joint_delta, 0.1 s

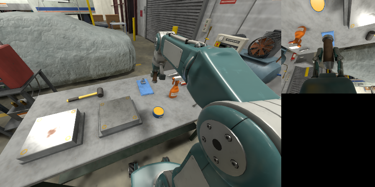R joints 1 -1 94 0 67 0, 482 -7 347, 36 0 -93, 1 100 0, 28. Base. Head -8 42. Camera 24 143 630, 74 -10 -67, -14 -99 0

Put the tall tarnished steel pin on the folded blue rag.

R501562474502451498472 B500500500
